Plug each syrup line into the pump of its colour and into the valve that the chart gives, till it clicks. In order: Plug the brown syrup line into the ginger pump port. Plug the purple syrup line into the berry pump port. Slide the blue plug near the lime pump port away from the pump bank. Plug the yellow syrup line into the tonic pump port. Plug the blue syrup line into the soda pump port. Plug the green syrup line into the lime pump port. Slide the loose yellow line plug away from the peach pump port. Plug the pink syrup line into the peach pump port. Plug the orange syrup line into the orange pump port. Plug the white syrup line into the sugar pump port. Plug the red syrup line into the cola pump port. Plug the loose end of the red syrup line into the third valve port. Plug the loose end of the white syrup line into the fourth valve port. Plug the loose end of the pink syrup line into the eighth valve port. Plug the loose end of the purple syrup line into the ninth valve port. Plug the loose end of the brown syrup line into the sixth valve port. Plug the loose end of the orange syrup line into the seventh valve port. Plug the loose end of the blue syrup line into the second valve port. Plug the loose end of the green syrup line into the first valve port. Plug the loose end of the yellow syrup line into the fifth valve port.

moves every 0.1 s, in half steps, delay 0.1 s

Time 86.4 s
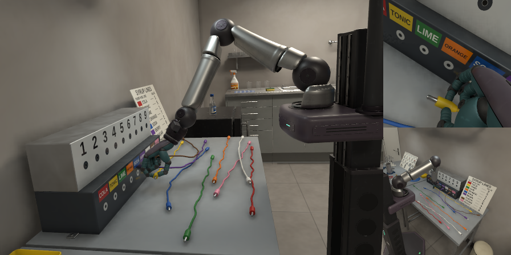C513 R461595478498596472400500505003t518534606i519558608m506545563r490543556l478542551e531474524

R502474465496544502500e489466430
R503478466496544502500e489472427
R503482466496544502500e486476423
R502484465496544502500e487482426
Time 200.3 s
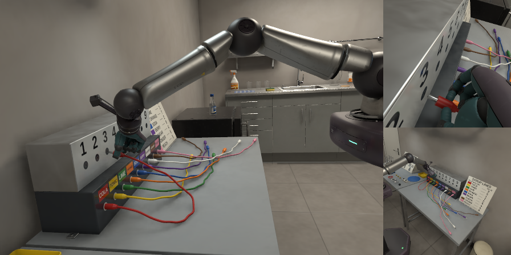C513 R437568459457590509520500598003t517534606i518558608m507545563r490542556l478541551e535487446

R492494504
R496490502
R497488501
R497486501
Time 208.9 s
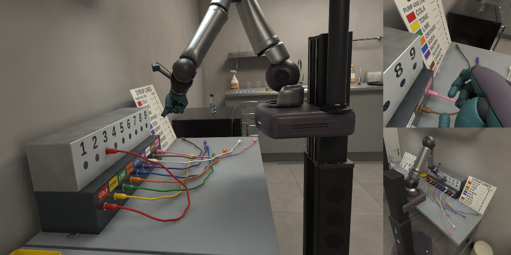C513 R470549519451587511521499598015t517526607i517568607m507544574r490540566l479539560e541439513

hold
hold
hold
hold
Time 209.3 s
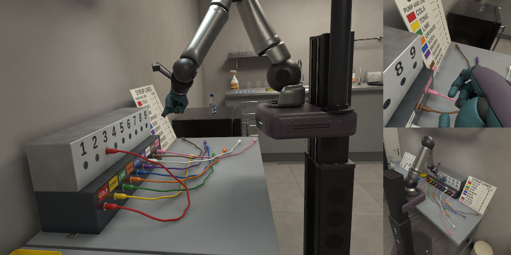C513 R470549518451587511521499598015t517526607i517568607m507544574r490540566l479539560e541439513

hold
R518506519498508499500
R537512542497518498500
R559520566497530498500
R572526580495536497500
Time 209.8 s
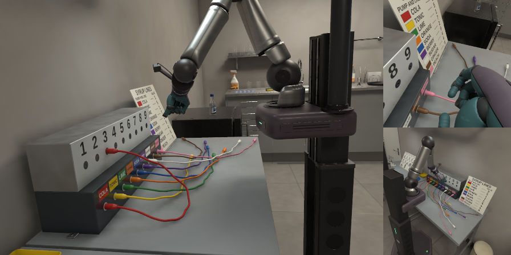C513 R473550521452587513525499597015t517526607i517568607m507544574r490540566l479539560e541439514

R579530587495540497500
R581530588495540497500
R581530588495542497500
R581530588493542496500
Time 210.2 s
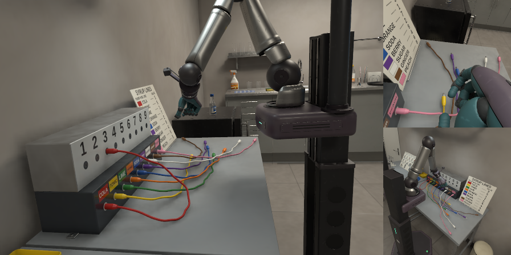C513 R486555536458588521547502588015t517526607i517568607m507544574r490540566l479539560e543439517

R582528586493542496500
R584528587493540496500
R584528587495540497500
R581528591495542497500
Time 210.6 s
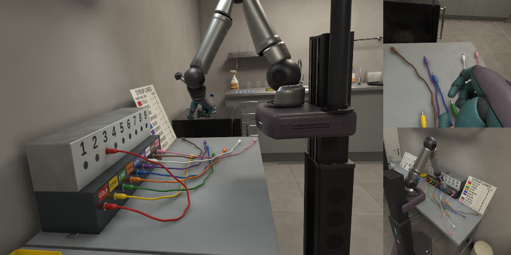C513 R501561552466590527569504573015t517526607i517568607m507544574r490540566l479539560e545439522

R580528590495542497500
R579528591493542496500
R579526591495540497500
R579528591495540497500
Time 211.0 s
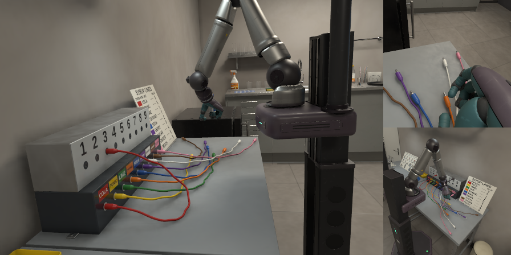C513 R515566569476592532585504552015t517526607i517568607m507544574r490540566l479539560e546441529

R580528590496540495500e508526560
R581528588494540494500
R580528590493542496500
R577530590495542497500
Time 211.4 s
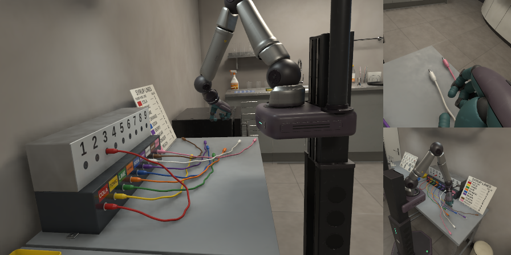C513 R530571586487594533596503529015t517526607i517568607m507544574r490540566l479539560e547446540

R576534587495542497500
R574542581495540497500
R567554572495540497500
R557568562495538497500
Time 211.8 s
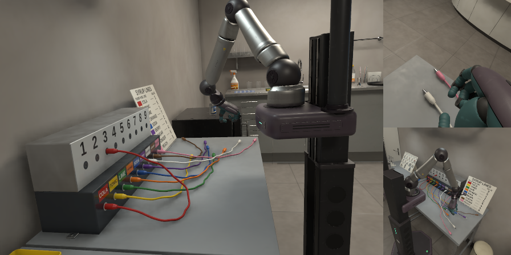C513 R544578602498595531600501503015t517526607i517568607m507544574r490540566l479539560e549453552

R540584544496536499500
R525592527497532501500
R514584512497524501500
R505568503497516501500
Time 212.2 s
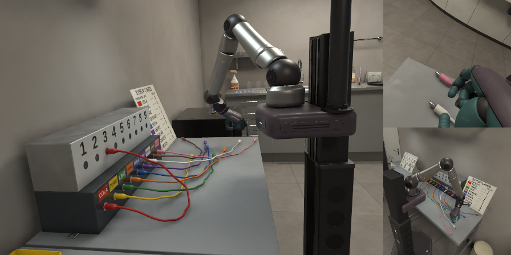C513 R552592611506596528598500479015t517526607i517568607m507544574r490540566l479539560e548468566

R501540498500510500500
hold
hold
hold
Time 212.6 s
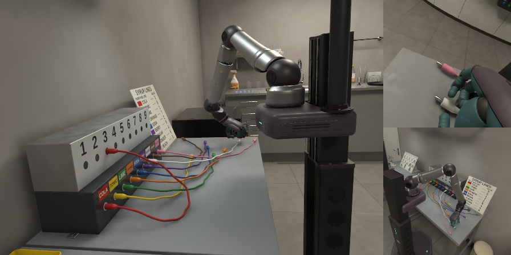C513 R553602612508596526596499471015t517526607i517568607m507544574r490540566l479539560e546476570

hold
hold
R502498497
hold
R501498496
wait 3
R506500492500506500500
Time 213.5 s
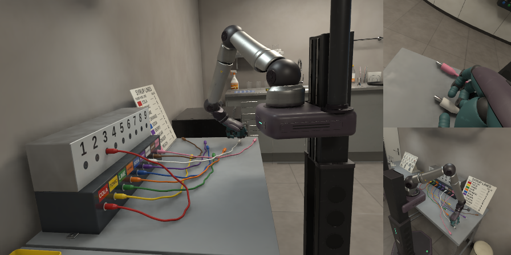C513 R553602611508596526596500471015t517526607i517568607m507544574r490540566l479539560e546476570

R509504487499512502500
R511510481499518502500
R511518481500518500500
R507526486500512500500
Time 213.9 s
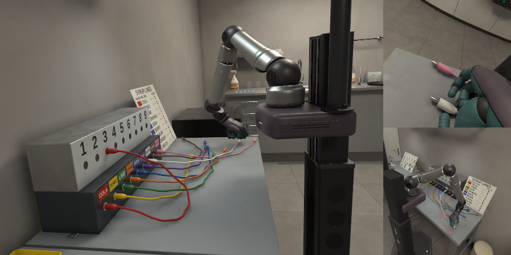C513 R554603610509596526594500466015t517526607i517568607m507544574r490540566l479539560e547476571

R504530493
R502522497
hold
hold
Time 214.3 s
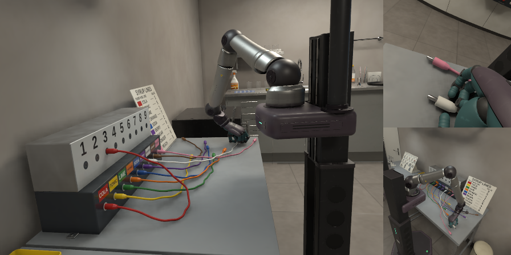C513 R555608608511596525592500461015t517526607i517568607m507544574r490540566l479539560e546480573

Rt501505500i501495501
hold
Ri501495500
Rt500502500i500494500
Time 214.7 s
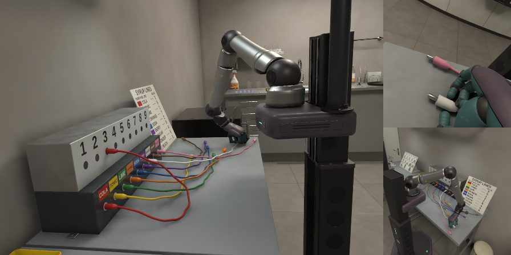C513 R555608608511596525592500461010t517529607i518564608m507544574r490540566l479539560e546480573

Ri500494500
Rt500502500i500495500
R501494498t501501498i501497498
R501476498t501509495i502491494m500500497r500501498l500500498
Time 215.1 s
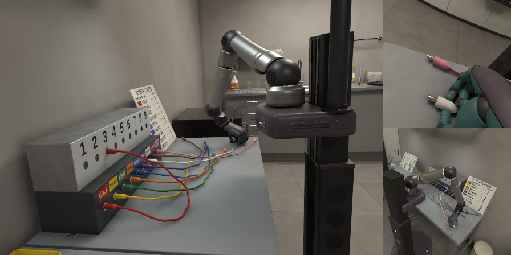C513 R555608608511596525592500461006t517531607i518559609m507544574r490540566l479539560e546480573

R501454498t502516491i503486490r500500497
R501440498t502517491i503485490m500500497r500500497l501500497
R502442497t502517492i503483490m500500497r500500497
R501462498m500500497r500500497l501501498
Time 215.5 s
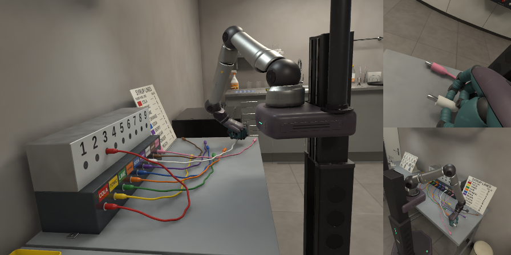C513 R555601608511596525592500461002t518534605i519558607m507544571r490540563l479539558e548475571

Rm500500497r500500497l501500498
Rm500500497r500500497l500500498
R501498498
Rt502516491m500500497r500501497l500500498
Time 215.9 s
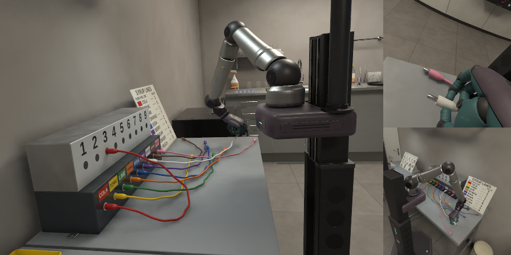C513 R555597608511596525592500461002t518534606i519558608m507544568r490540560l479540555e549472569

hold
Rm500500497l500501498
R497494491500498500500
R483484472502490501500m500501498r499501499l500501499
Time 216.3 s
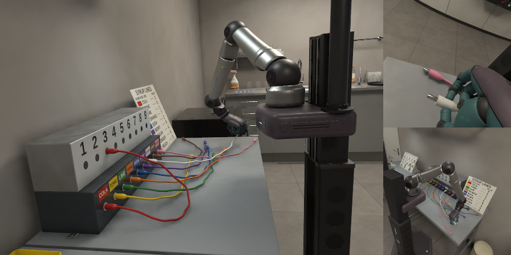C513 R555597608511596525592500461002t518534606i519558608m507544564r490541557l479540553e549472569

R465472448503482499500
R449460425503474499500
R439452411503468499500r500502499l500501499
R434450405503466499500
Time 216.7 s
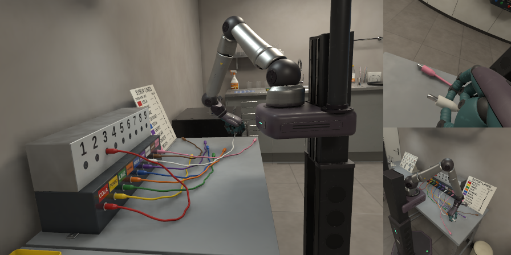C513 R549592600508596527595500470003t518534606i519558608m507545562r490542556l478541552e546466564

R433450402503466499500
R433450402503466499500
R433452402504464501500
R431458401504464501500
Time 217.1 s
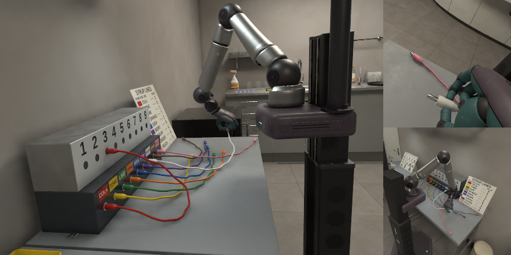C513 R536583583502595530600500491003t518534606i519558608m507545562r490543556l478542551e541456551

R431462401504464501500
R433468399503464499500
R433472399502464501500
R431478398502464501500
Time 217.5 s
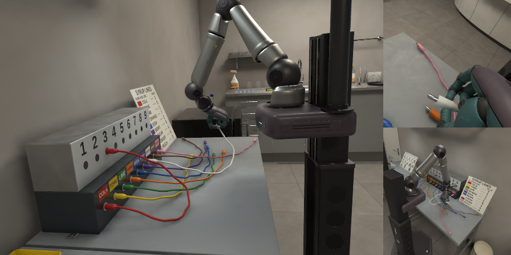C513 R523576565495594533599500514003t518534606i519558608m507545562r490543556l478542551e537450538

R428482399503464502500
R428486399503464502500
R427488401502464504500
R427490401502464504500
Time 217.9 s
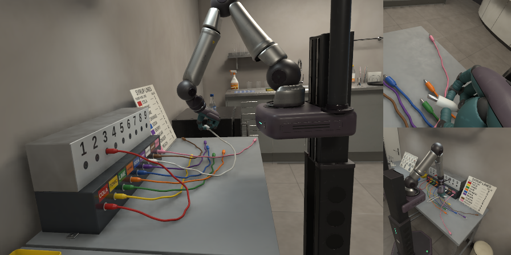C513 R510573547487594532593501537003t518534606i519558608m507545562r490543556l478542551e532449529

R428490399502462504500
R429490397503462502500
R431490398503464502500
R430490400502464504500
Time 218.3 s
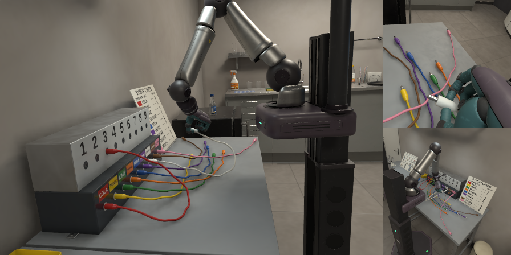C513 R496571528478593530582501558003t518534606i519558608m507545562r490543556l478542551e526450520

R429490402501464503500
R429488402501464503500
R429488402503464502500
R428488399502464504500
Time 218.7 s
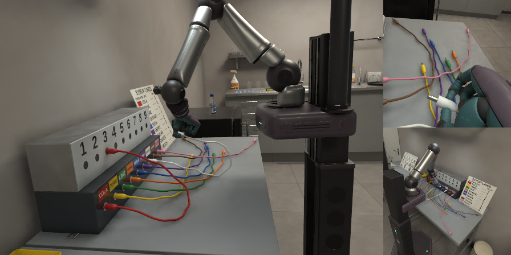C513 R482569509470592525567501575003t518534606i519558608m507545562r490543556l478542551e519453511

R426488398502462504500
R428490399502462504500
R426492402502464504500
R423492410502464504500
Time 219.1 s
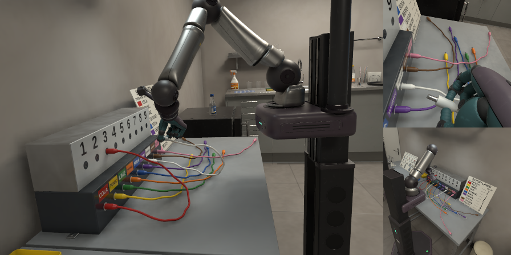C513 R468567490464591519547501588003t518534606i519558608m507545562r490543556l478542551e514458502

R419496424502468504500
R416502449502472504500
R417506476501480503500
R427508497501486503500
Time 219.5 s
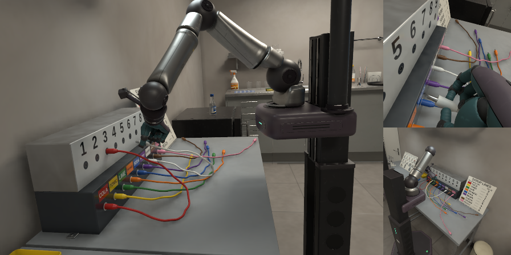C513 R453566475459590513529500596003t518534606i519558608m507545562r490543556l478542551e509464494

R444508508501492503500
R470504509
R489500505499498502500
hold
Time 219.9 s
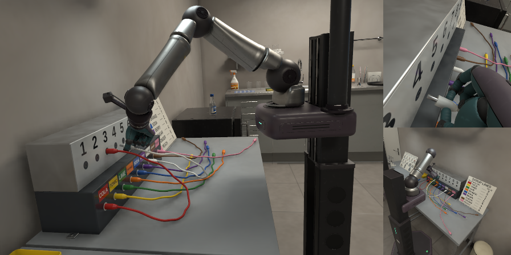C513 R442568474458590511522499597003t518534606i519558608m507545562r490543556l478542551e506469493

hold
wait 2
R502498504
R504498505
hold
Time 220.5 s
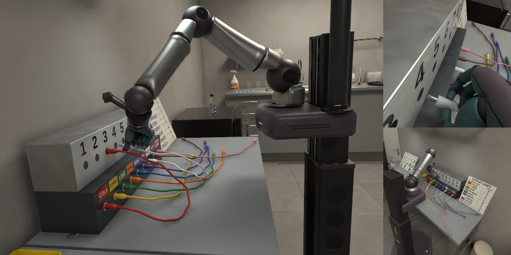C513 R442568475457590510522500598003t518534606i519558608m507545562r490543556l478542551e506469494

hold
hold
R496500502
R490500501
R487500501
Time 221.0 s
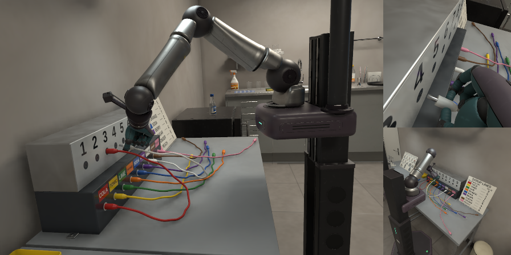C513 R442568475457590510522500598003t518534606i519558608m507545562r490543556l478542551e506469494

R489500502
R492498504
R495496504
R496492502
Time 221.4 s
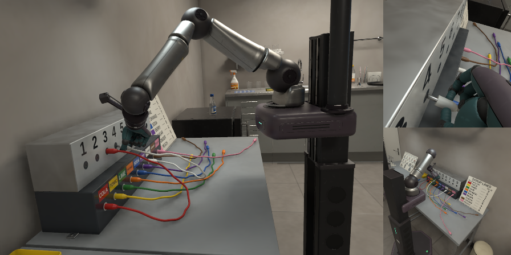C513 R439568475457590510522500598003t518534606i519558608m507545562r490543556l478542551e505470493

R496488502500502500500
R494488501500504500500
R494488501500506500500
hold
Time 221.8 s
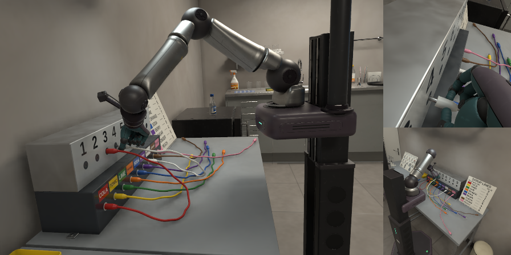C513 R438567475458590510523499597003t517534606i519558608m507545562r490543556l478542551e505470493

hold
hold
hold
R498494503499502502500
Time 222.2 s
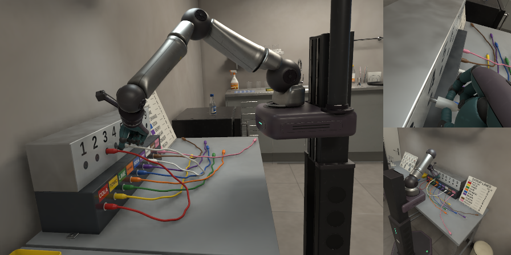C513 R438567475458590511525499597003t517534606i519558608m507545562r490543556l478542551e505470493

R495494504499506502500
R491494503500510500500
R486496503500512500500
R485496504501512503500
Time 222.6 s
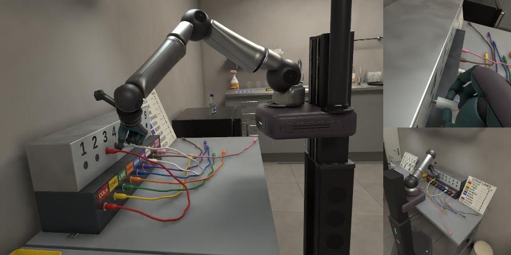C513 R437566475459590513528499596003t517534606i519558608m507545562r490543556l478542551e504471493

R484496506501512506500
R481494507501512506500
R480496508501510506500t506516492i504482489
R480496508501506506500
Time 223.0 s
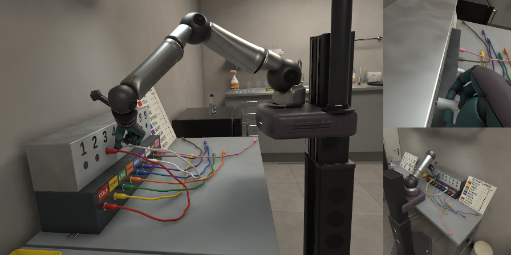C513 R435566475458589516536499593003t515534606i518558608m507545562r490543556l478542551e503474491

R486496507503504507500
R488496507502500508500t505516491
R494496506502490508500
R499496504501482506500
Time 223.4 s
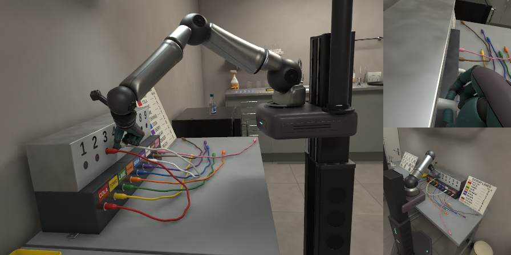C513 R434566475455588518537500593002t514534606i518558608m507545562r490543556l478542551e502475490

R502498504501484503500
R501498503501490503500
Rt505517490i504481489
R498496503
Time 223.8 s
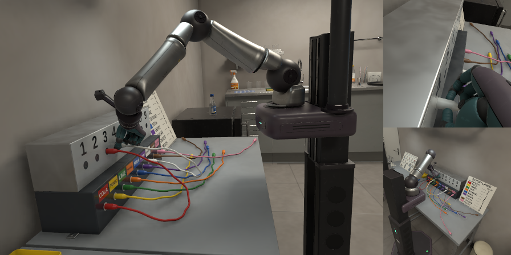C513 R435566475452587515529500596003t515534606i518558608m507545562r490543556l478542551e504472491

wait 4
R501498503500496500500
R506500502499492502500
R506500502499492502500
hold
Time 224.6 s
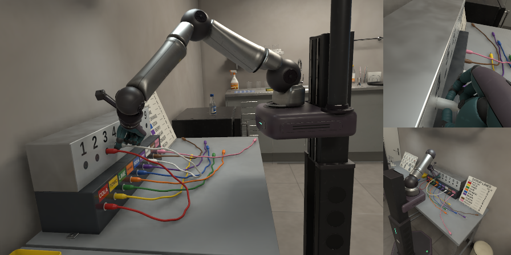C513 R435566475452586514527500596003t516534606i518558608m507545562r490543556l478542551e504471492

R504498501500498500500t502512494i502488492m500500503r500499502l500499501
Rt501502499i500500497m500499506r500498506l501498505
Rt501494501i499509500m500499510r500497507l501497506
Rt500493501i497510500m500499508r500498507l501498506
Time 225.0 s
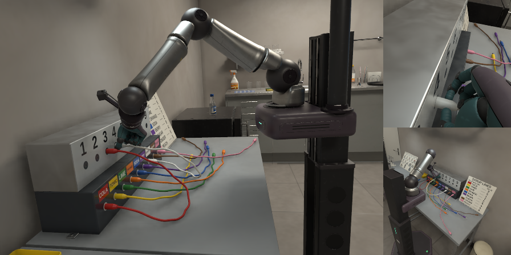C513 R435566475451586512525500597003t517534606i520559608m507544565r490542558l478541553e505470492

Rt500492501i498509500m499500505
Rt500496500i499503500
Rt500499499m500500502r500500502l500500501
R503496502i500498500m500500502
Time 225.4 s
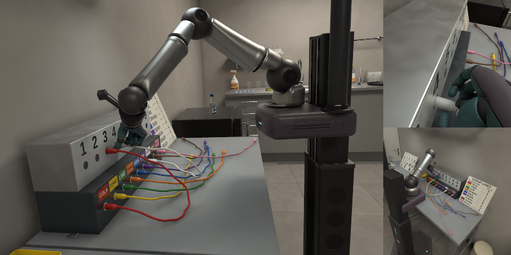C513 R435566475451586512524500597016t517525607i517569607m506543573r490540565l479539558e505470492

R511476502500506500500i500499500
R524454504498514499500t500501500r500501501
R550448522498524499500
R573458542497530498500
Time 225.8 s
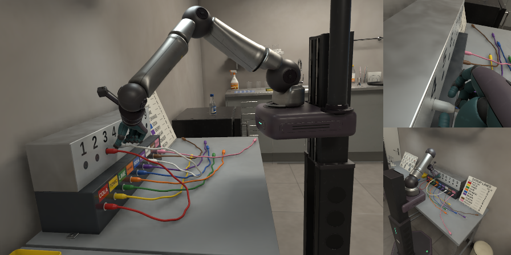C513 R437563475452587514528500596015t517526606i517568608m506543575r490540566l478539559e506468492

R586480565497532498500
R590498577495532497500m500500499r500500499
R593510584496532495500
R593514584495532497500
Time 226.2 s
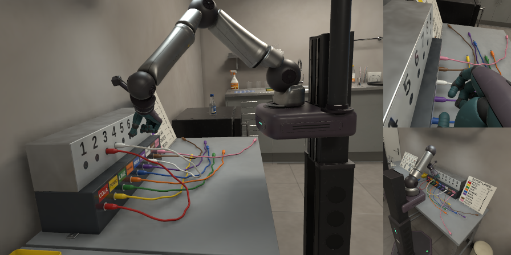C513 R451558485456587521545502589015t518526607i517568608m506543575r490541566l478539559e512460498

R593514584497530498500
R593512584497530498500
R594512582495532497500
R592514581495532497500
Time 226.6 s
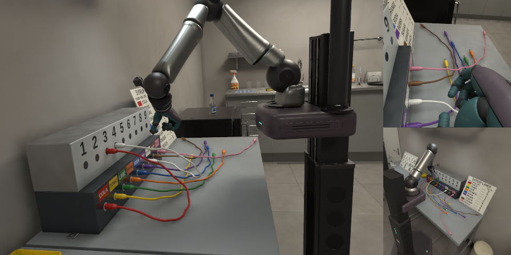C513 R468561501462589526561503579014t517527606i517568608m506543574r490541566l478539559e518454506

R592516581495532497500
R592516581495530497500
R592514581495530497500
R591512583495530497500
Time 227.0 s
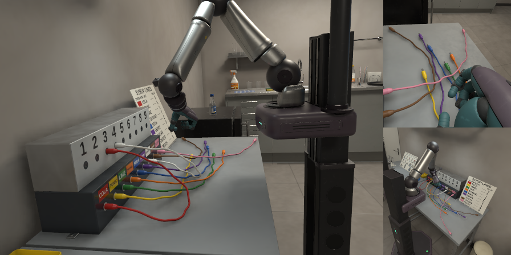C513 R484564515469590530576504565014t517527606i517568608m506543574r490540566l478539559e525449513

R591512583495532497500
R591514583495530497500
R592514581497530498500
R592514581497530498500
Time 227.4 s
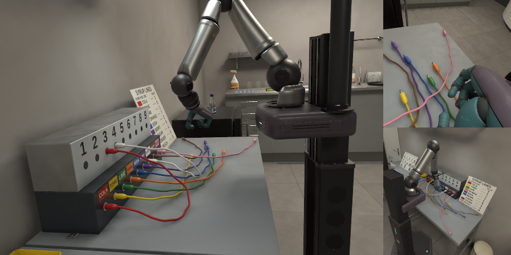C513 R501566531476591533587505549014t517527606i517568608m506543574r490540566l478539559e532445520

R593512584497530498500
R593514584495530497500
R596514583495530497500
R594514582495532497500
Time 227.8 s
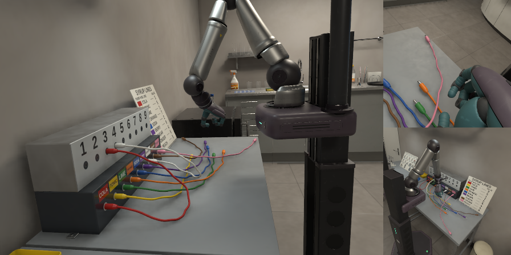C513 R518569546484593534595505532014t517527606i517568608m506543574r490540566l478539559e539443526

R592514581497532498500
R592514581497530498500
R594514582495530497500
R594514582495530497500
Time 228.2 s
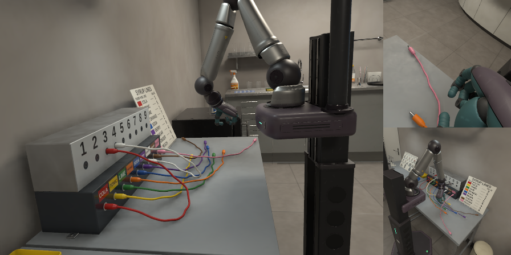C513 R535572561492594534599504513014t517527606i517568608m506543574r490540566l478539559e545443532

R593514584497530498500e533512551
R592514581497530498500
R591512580497532498500
R586512577495534497500
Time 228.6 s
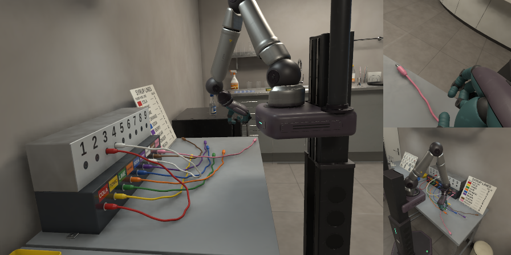C513 R552575576500595532600502494014t517527606i517568608m506543574r490540566l478539559e551445541

R574510566495538497500
R556508552496538499500
R534504532497534501500
R514502514497526501500
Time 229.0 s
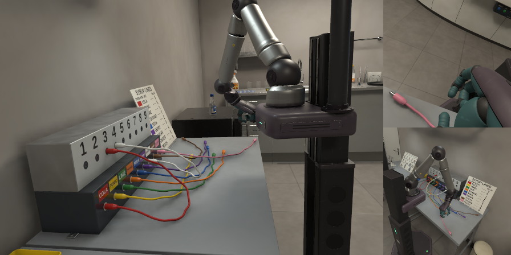C513 R566577589508596527596500471014t517527606i517568608m506543574r490540566l478539559e556449550

hold
hold
hold
R501498498
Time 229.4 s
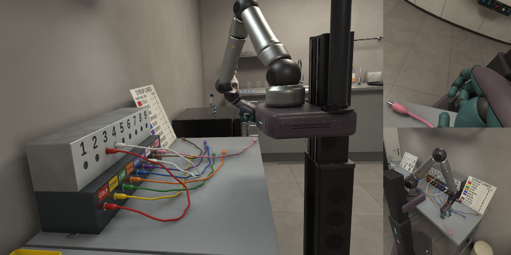C513 R568577591511596525592500460014t517527606i517568608m506543574r490540566l478539559e557451553

hold
hold
hold
R502500497
R501500496
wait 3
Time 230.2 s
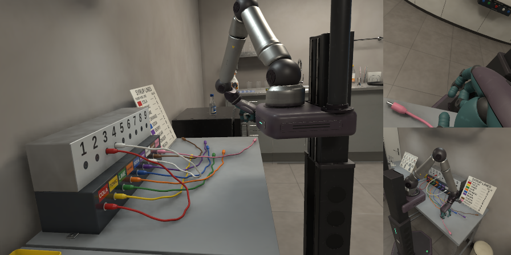C513 R568577591511596525592500460014t517527606i517568608m506543574r490540566l478539559e557450553

R510514521500502500500
R519530544500504500500
R527548571500506500500
R531562583500508500500
